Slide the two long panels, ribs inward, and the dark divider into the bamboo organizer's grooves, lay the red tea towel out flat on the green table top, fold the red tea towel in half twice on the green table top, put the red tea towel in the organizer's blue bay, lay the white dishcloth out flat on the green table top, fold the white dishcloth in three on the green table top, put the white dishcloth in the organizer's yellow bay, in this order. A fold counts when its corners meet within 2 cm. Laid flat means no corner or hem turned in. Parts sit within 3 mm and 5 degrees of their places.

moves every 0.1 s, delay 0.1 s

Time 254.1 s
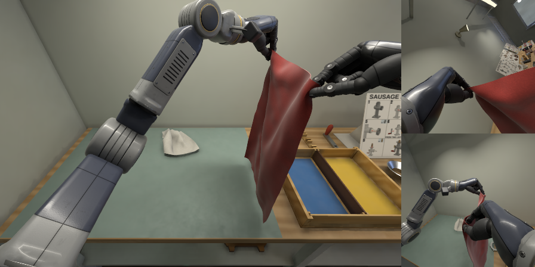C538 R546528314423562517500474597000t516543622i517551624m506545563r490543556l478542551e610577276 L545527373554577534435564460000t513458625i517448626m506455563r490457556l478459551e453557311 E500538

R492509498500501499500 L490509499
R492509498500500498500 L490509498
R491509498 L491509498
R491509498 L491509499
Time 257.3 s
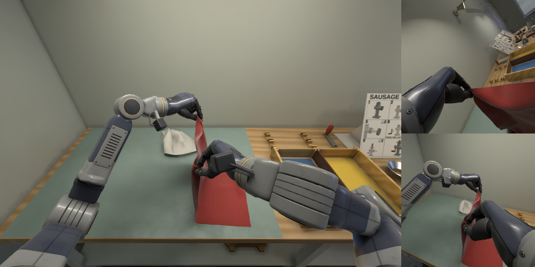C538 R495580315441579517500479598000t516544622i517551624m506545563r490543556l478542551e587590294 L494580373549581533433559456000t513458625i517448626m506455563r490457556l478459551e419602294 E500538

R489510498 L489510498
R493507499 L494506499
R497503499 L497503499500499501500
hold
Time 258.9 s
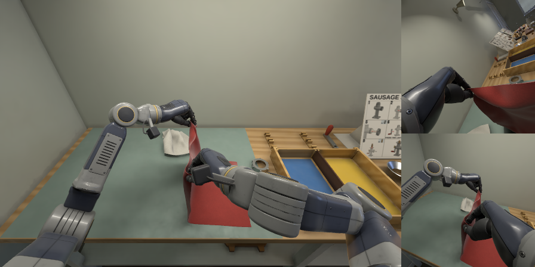C539 R491584315442580517500479598000t516544622i517551624m506545563r490543556l478542551e585590296 L490584373549581533433559455000t513458625i517448626m506455563r490457556l478459551e418604292 E500538

E500562
E500563
E500544
hold
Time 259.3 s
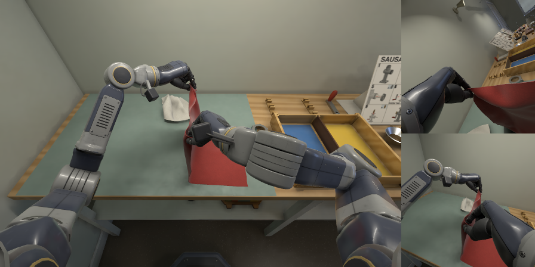C552 R491579318442580517500479598000t516544622i517551624m506545563r490543556l478542551e585585299 L490579377549581533433559455000t513458625i517448626m506455563r490457556l478459551e418598295 E500552

hold
hold
hold
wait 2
R497502498500501499500 L498501499
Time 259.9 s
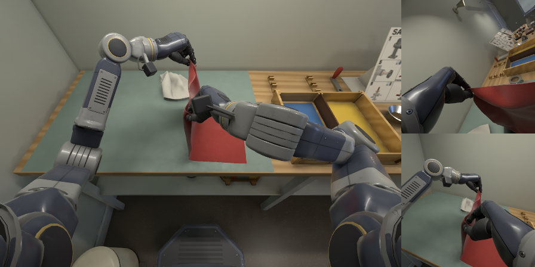C555 R491578319442580517500479598000t516544622i517551624m506545563r490543556l478542551e585584300 L489578378549581533433559455000t513458625i517448626m506455563r490457556l478459551e418597296 E500555

R493505498500501498500 L494504499
R488509499500501498500 L488509500
R484512499500501497500 L484512500
R482514499500501497500 L482514500
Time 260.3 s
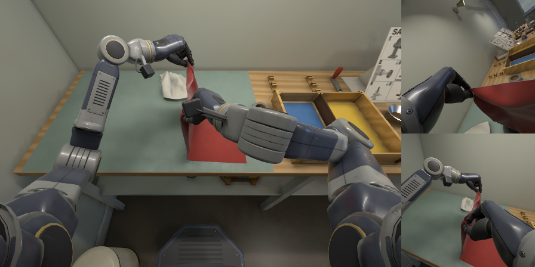C555 R487581319445581518501479598000t516544622i517551624m506545563r490543556l478542551e579583303 L486581378549581533433559455000t513458625i517448626m506455563r490457556l478459551e416600294 E500555

R481515498501501497500 L481514500
R481515498501501497500 L482515500
R482515498500502497500e480498508 L481515500
R482515498500502496500 L482516499499500500500
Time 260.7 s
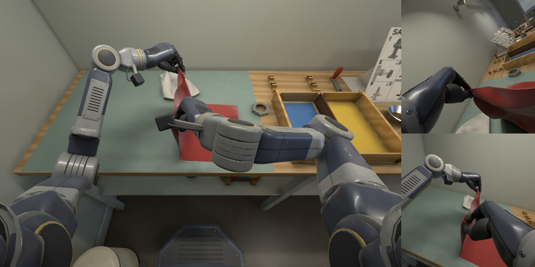C555 R479588319449584519501478598000t516544622i517551624m506545563r490543556l478542551e570584307 L478588379549581533433559455000t513458625i517448626m506455563r490457556l478459551e415603290 E500555

R482515499501501496500 L482516500
R481515499501501497500 L482516500
R481515498500502497500 L482515499500500501500e495503492
R482514498500502497500 L482515499
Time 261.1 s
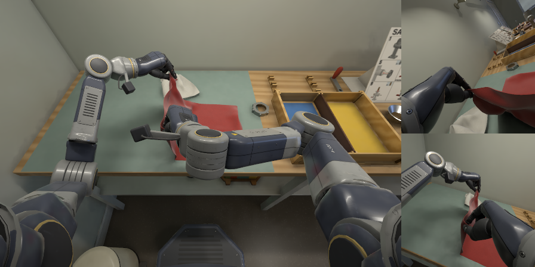C555 R470595319454586521502478597000t516543622i517551624m506545563r490543556l478542551e560584309 L469595379549581533433559454000t513458625i517448626m506455563r490457556l478459551e414605286 E500555

R482515498500501497500 L482515499
R482515499501501497500e480499502 L482516500
R482515499501501497500 L483516500500499501500
R482515500500501497500 L483515500
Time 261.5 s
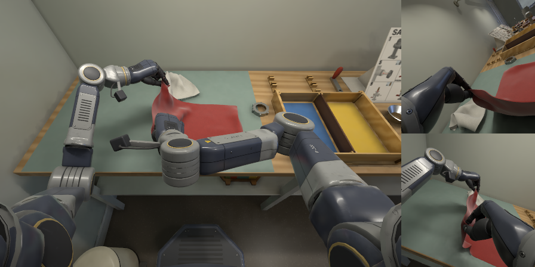C555 R461603319459589523503477597000t516543622i517551624m506545563r490543556l478542551e550584310 L460603379548581533433558454000t513458625i517448626m506455563r490457556l478459551e413607283 E500555

R482515499500502497500 L483514501
R482515499501502497500 L483515501
R482515499501501497500e480499498 L483515501
R483515499500501497500 L483515500
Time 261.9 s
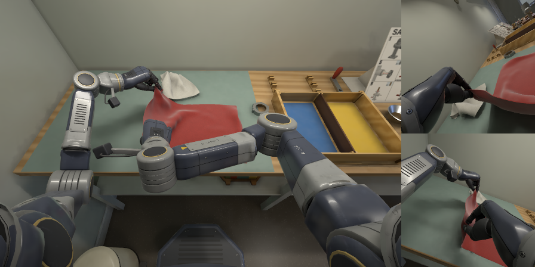C555 R454609319464590524504476597000t516543622i517551624m506545563r490543556l478542551e541585309 L453609380548582533433558454000t513458625i517448626m506455563r490457556l478459551e412608282 E500555

R483514499500501497500 L483515500
R483513498500501497500 L484514499
R484513498500502497500 L484511499499499501500
R486512498501502497500 L486511500
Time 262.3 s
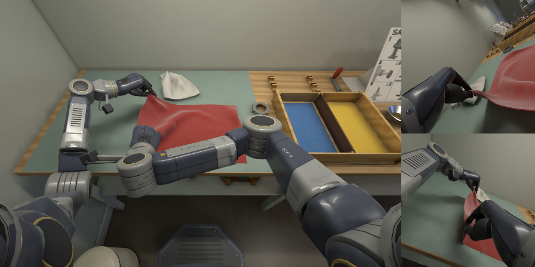C555 R446616319469592524505476597000t516543622i517551624m506545563r490543556l478542551e532586307 L445616380548582533433558454000t513458625i517448626m506455563r490457556l478459551e411608281 E500555

R488510498501501498500 L488510500500500500500
R490509498500501498500e487498497 L491509500
R491508499500501498500 L492508500
R490507499500501498500 L491507500
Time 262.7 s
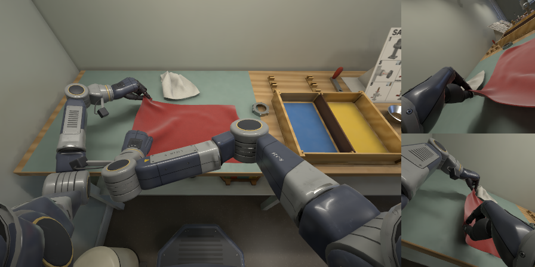C555 R441621319473593526506475597000t516543622i517551624m506545563r490543556l478542551e526585305 L440621381547582533433558453000t513458625i517448626m506455563r490457556l478459551e411608281 E500555

R490508499500501498500 L491506500
R491508499501501498500 L491506499
R491507499501502498500 L491507499
R490507498 L491507500
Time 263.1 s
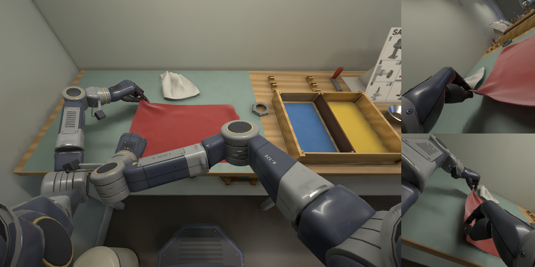C555 R436625319477594527507474596000t516543622i517551624m506545563r490543556l478542551e520585302 L435625381547582533433558453000t513458625i517448626m506455563r490457556l478459551e410607282 E500555

R490508499500501498500 L490507500e495494503
R491508500500501498500 L491507500
R492506499500501498500 L492507500
R494504498 L494504500
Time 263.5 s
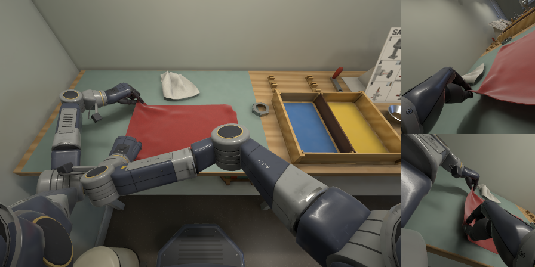C555 R432629319480594527508474596000t516543622i517551624m506545563r490543556l478542551e514585299 L431628382547582533433558453000t513458625i517449626m506455563r490457556l478459551e409605283 E500555

R497502499 L497502499
R499501499 L499501499
hold
R501499499
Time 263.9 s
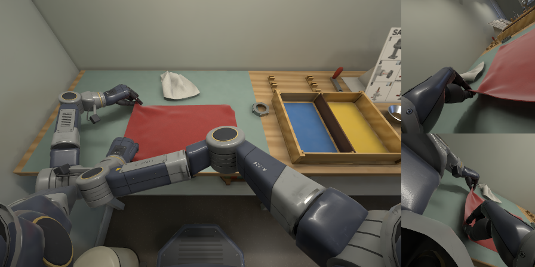C555 R430630319481594527508474596000t516543622i517551624m506545563r490543556l478542551e513586298 L429629382547582533433558453000t513458625i517449626m506455563r490457556l478459551e409604283 E500555

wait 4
R502499499500501500500
hold
hold
R499499499501499501500 L500499499
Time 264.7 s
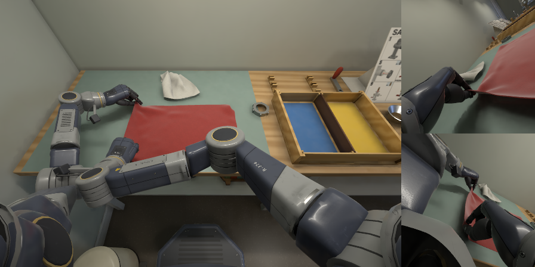C555 R430630319481594527509474596000t516543622i517551624m506545563r490543556l478542551e513586298 L429629382547582533433557453000t513458625i517449626m506455563r490457556l478459551e409604283 E500555

R498499499501499502500 L498499499500499500500
R496500499500499504500 L495499499500498500500
R494500499500498506500 L492500498500498500500
R493500499500497506500e503500502 L491501499501498500500
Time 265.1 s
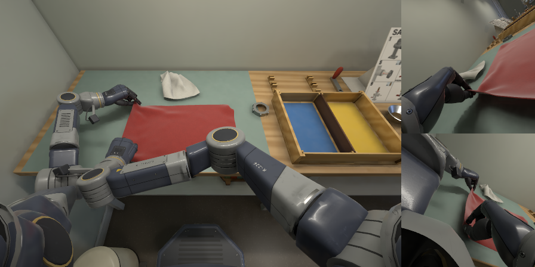C555 R427630319474593527508474596000t516543622i517551624m506545563r490543556l478542551e514586298 L426630382547582534434558452000t513458625i517449626m506455563r490457556l478459551e408604283 E500555

R492500499501497507500 L491500500501497500500
R492500499501497507500 L492500500500497500500
R493501499500497507500 L492501499500498500500
R493500499500497507500 L492500499500498499500
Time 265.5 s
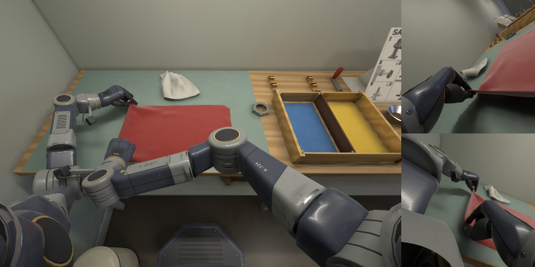C555 R423630319465590526506474596000t516543622i517551624m506545563r490543556l478542551e515587299 L422631382546581536436558450000t513458625i517449626m506455563r490457556l478459551e407604282 E500555

R493501498501497506500 L493500499500497499500
R495501499501498505500 L494500499
R498500499500499503500 L496499498
hold
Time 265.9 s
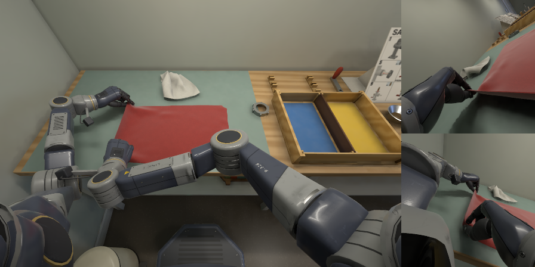C555 R421631319458587526505474596000t516543622i517551624m506545563r490543556l478542551e517589299 L419631382546581537438559448000t513458625i517449626m506455563r490457556l478459551e407604282 E500555

L501499499
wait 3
R500499499
Rt503523489i505477488 Lt506467484i506531483m500500501
Rt501512496i502488495m500498503r500498504l501499503 Lt504481492i503518492m500501505r500500503l500501501
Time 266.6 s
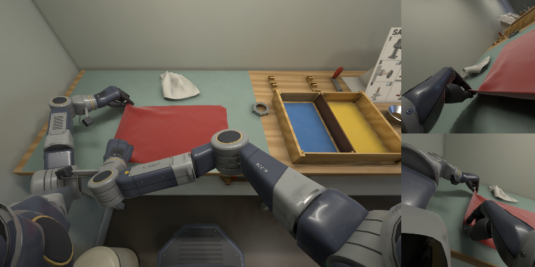C555 R420630319458587525505474596000t515543623i517551624m506545563r490543556l478542551e516589299 L419631383546581537438559448000t513458625i517449626m506455563r490457556l478459551e407604282 E500555

Rt500498500i500501500m500500506r500496506l501498507 Lt502498498i500501499m500502508r500504506l501502505
Rt500493502i499506502m500499507r500498505l500499505 Lt502504499i499495500m500500506r500503509l501502508
Rt500493501i499506501l500499502 Li499495500m500500506
Rt500495501i499505501m500500502r500500502l500500502 Lt503503499i499496500m500500505
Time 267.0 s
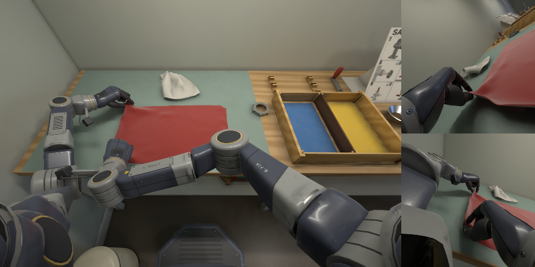C555 R420630319458587526505474596000t515537624i516556626m506543570r490540562l479540557e516589299 L419631383546581537438559448000t514462625i516445625m506456571r490460565l479461558e407604282 E500555

Rt500498500i500502500m500500502 Lt501501500i500498500m500500502
Rt500500501i500499500m500500502r500500502l500500502 Li500499500m500500501r500500501
R501500499t500493500i499507500m500500502r500500502 Lt500504500i500496500
Rm500500502r500500502 L501500498
Rm500500502r500500502l500499501
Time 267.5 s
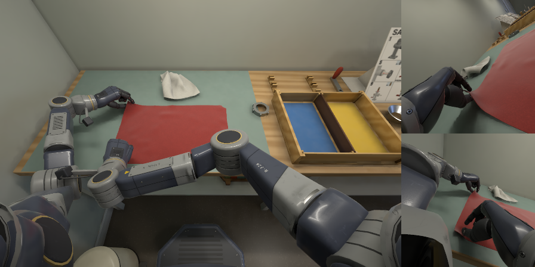C555 R420631319458587526505474596007t515531624i515563626m507544573r490540565l478540559e516589298 L419631382546581537438559448002t515465624i516441625m506457574r490460566l479461559e407604282 E500555

hold
hold
hold
Rt500492500i500508500 Lt500505500i499495500
R502500499
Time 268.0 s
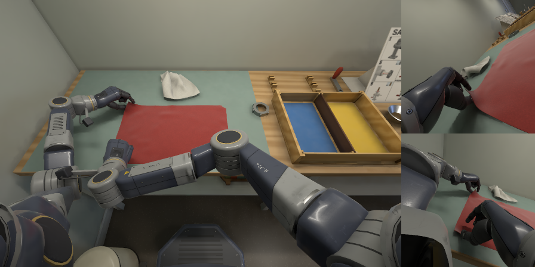C555 R420631319458587526505474596013t515527624i515567626m507544574r490540566l478539560e516589298 L419631382546581537438559448005t515468624i516438625m506457574r490460566l479461559e407604282 E500555

Rt500493500
R501500499
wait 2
Rt500497500i500503500 L501499499t500502500i500498500
hold
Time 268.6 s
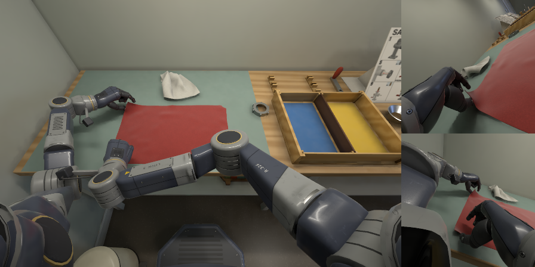C555 R420631319458587526505474596023t515520624i515573626m507544574r490540566l478539560e517589298 L419631382546581537438559448011t515471624i515435625m507457574r490460566l479461559e407604282 E500555

L501499499501500500500
hold
hold
hold
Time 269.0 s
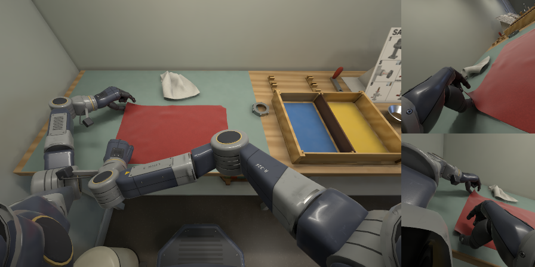C555 R420631319458587526505474596027t515518624i515576626m507544574r490540566l478539560e516589298 L419631382546581538438559449013t515473624i515433625m507457574r490460566l479461559e407604282 E500555

R501497499 L499498500
R501494499 L496498501t500501500i500499500
R502490499 L492497502
R502487498e500493504 L488496503t500502500i500498500
R502486498 L486495503
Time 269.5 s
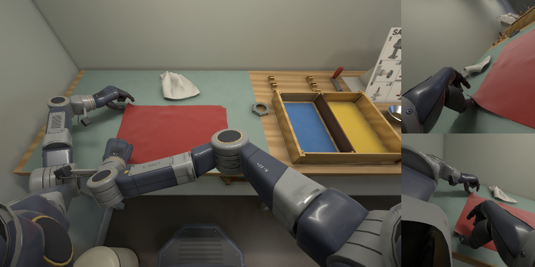C555 R421628319458587526505474596027t515518624i515576626m507544574r490540566l478539560e517587299 L416631384546581538438559449014t515474624i515432625m507457574r490460566l479461559e405601285 E500555

R503486498 L485495503
R505485499 L486494504
R508484500 L487491503500499501500t500502500i499499500
R515483501500498498500 L490487500498497503500
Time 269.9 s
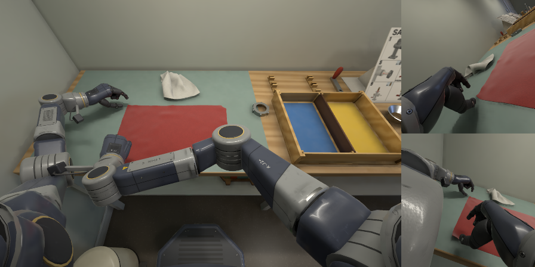C555 R422622318458587526505474596027t515518624i515576626m507543574r490540566l478539560e518585301 L409629386546581538438559449016t515475624i515431625m507457574r490460566l479461559e403594289 E500555

R521483503499496496500e518492513 L493484498495495504500t500502500i500498500
R525482504498496496500 L496483496495494505500
R528482505498496495500 L497481496495493505500t500502500i500498500e492505487
R529482505498495495500 L497481495495493504500
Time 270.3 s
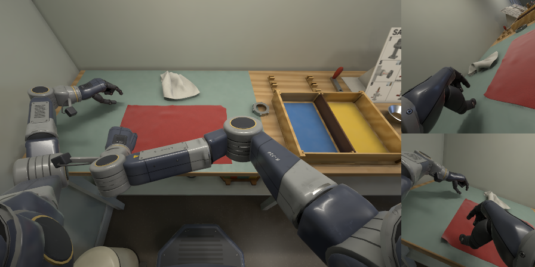C555 R432614320461589522499476597027t515518624i515576626m507543574r490540566l478539560e527582307 L406622385538586536439552440019t515477624i515429626m507457574r490460566l479461559e400596284 E500555

R529482505498495495500 L496480495495493505500t501502500i500498500
R529482505498496495500e526490510 L497481496495494505500
R529482505498496495500 L497481496495494504500t500502500i500498500
R528483505498495495500 L497481496496494504500
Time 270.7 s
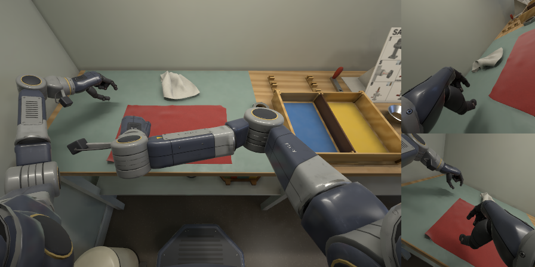C555 R444607322466593517490479597027t515518624i515576626m507543574r490540566l478539560e539579311 L403615384528591532442542430022t515479624i515427626m507457574r490460566l479461559e397596281 E500555

R525485505498496496500 L497483496496494505500i500499500
R518488504499497497500e516491505 L499487497497496504500
R512492502 L500491498498498502500
R506496501500499499500
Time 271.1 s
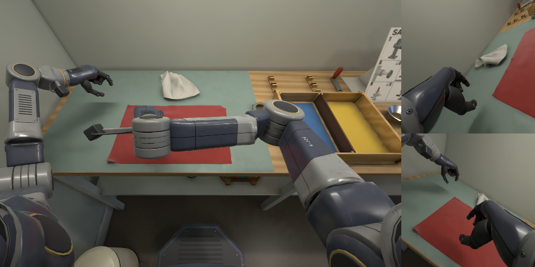C555 R454601325471595513483482597027t515518624i515576626m507543574r490540566l478539560e547575313 L401608382520594529445535424024t515480624i515426626m507457574r490460566l479461559e395594280 E500555

R502499499 L500498499500499500500
hold
hold
hold
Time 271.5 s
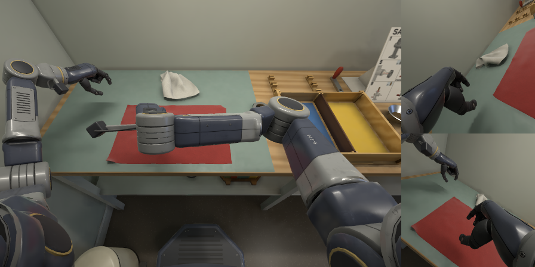C555 R454600325471595513483482597027t515518624i515576626m507543574r490540566l478539560e547575313 L401607382520594528446535423024t515480624i515426626m507457574r490460566l479461559e395594280 E500555

hold
R501499499
L502498499
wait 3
R506500503500498499500
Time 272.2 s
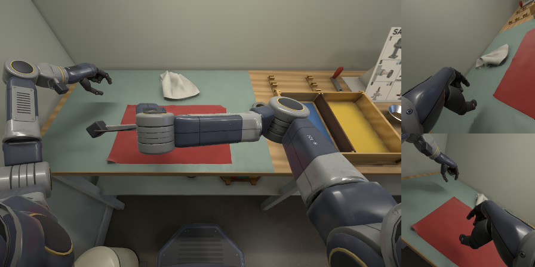C555 R454600325471595513483482597027t515518624i515576626m507543574r490540566l478539560e547575313 L402607382520594528446535423024t515480624i515426626m507457574r490460566l479461559e395594280 E500555

R512501507500495498500t501501500i500499500
R522504514500491497500
R530507520500487496500i500498499e546501495
R535507523501484495500t500501500i500499500
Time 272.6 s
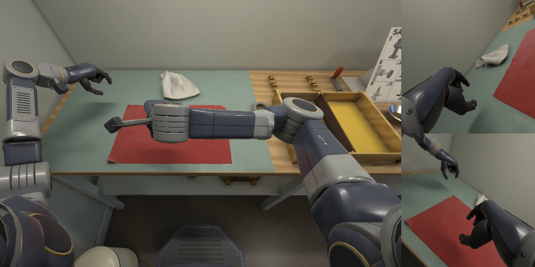C555 R463603331475596509469483594025t515519624i515575625m507543574r490540566l478539560e561576312 L402608382520594528446535423024t515480624i515426626m507457574r490460566l479461559e395594280 E500555

R535507523501483495500t499500500
R535508524500484495500t500504500i500496500m500500499r500500499l501500499
R535508526500484495500t500502500i500498500m499500500r500501500l501500500e539494488
R535507526501483495500t500504500i500495499
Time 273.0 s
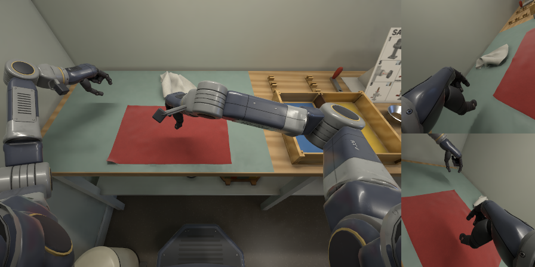C555 R478606342481598504445486583022t515521624i515572625m506543574r490540566l479539559e580575307 L401608382520594528446535423024t515480624i515426626m507457574r490460566l479461559e395594280 E500555

R536507526501483495500t500501500i500499500r500500501 L501499499
R536506525501483495500t500503500i500496500r500500499
R536506525501484495500t500501500i499500500r500499500
R535507524501484495500t500504499i500496499m501500500r500500499l500500499
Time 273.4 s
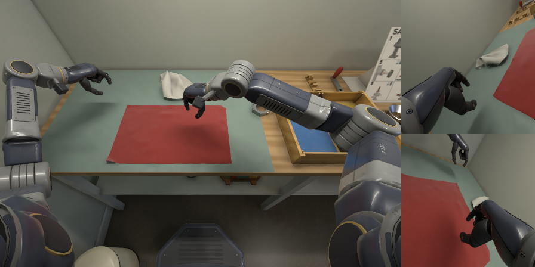C555 R494609354488599501426490566018t515523624i515570625m506543574r490540566l479539560e590573302 L401607382520594528446535423024t515480624i515426626m507457574r490460566l479461559e394594280 E500555

R534508524501483494500t500499500i500499500r500500501l500501500e505498497
R534508524501483494500t500500501i500501500
R534507523501483495500t500498501
R530509521501484495500t500504499i500496499m500500499r500500499l500500499
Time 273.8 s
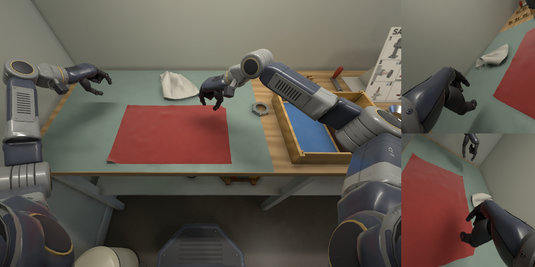C555 R509613365496600500411496545018t515523625i515570625m507543574r490540567l479540560e591573301 L401608382520594528446535423024t515480624i515426626m507457574r490460566l479461559e395594280 E500555

R525512519501486496500t500501500i500499501m499500500r500500499l500499500
R520517516501489498500i500500501
R516520513500492499500m500500501
R513521511500493499500e489504505
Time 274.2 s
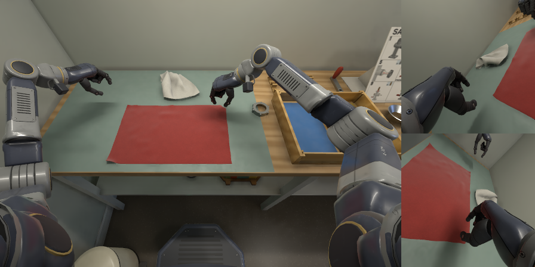C555 R519620373499600500404500529017t515524625i515569626m506543574r490540566l479539560e586575303 L401607382520594528446535423024t515480624i515426626m507457574r490460566l479461559e395594280 E500555

R510522509501493499500
R508519507501495500500
R506515504500497500500
R504512502
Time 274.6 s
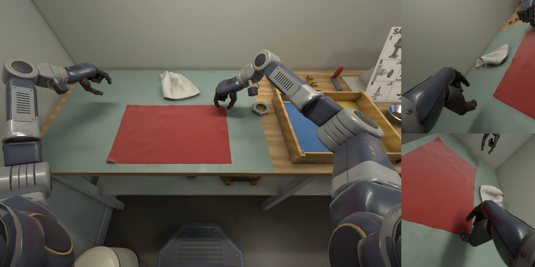C555 R522629376500600500402500521017t515524625i515569626m507543574r490540566l479539560e582577304 L401607382520594528446535423024t515480624i515426626m507457574r490460566l479461559e394594280 E500555

R501510500
R500509499
R500508499
R501505499
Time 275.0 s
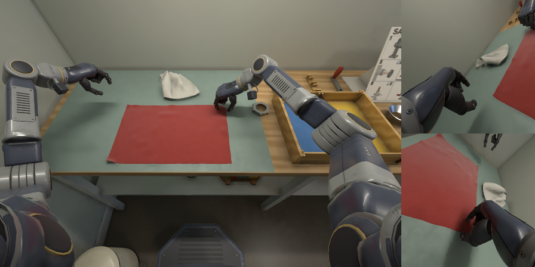C555 R522633377500600500402500521017t515524625i515569626m507543574r490540566l479539560e581579304 L401607382520594528446535423024t515480624i515426626m507457574r490460566l479461559e394594280 E500555

R501503498
hold
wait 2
Rt500504499i500495499
R501500499t501509498i501491498m500500498r500500498l500501498
